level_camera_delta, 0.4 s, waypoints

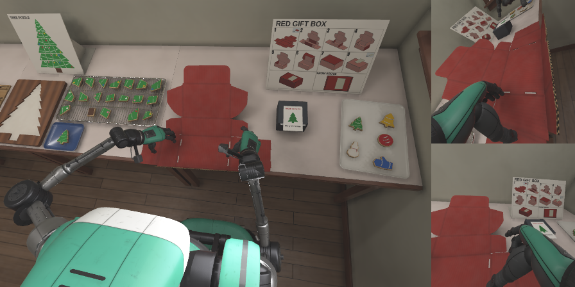R -23 813 338, -44 84 31, 49 -7 87, 72, tips 15 -12 123, 15 105 123, 6 44 75, -10 40 66, -21 39 60. L -339 918 377, 0 100 -1, -85 0 -52, 80, tips 15 1 124, 21 -94 126, 4 -95 126, -12 -95 122, -27 -94 107. Base. Camera 1764, -11 92 38, 99 12 0

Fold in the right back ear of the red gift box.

R566501570497514542499t500500500i500500501m500500500r500500499l501500500 L442507501499467501499t500500500i500500500m500500500r500500500l500499500 B500500500
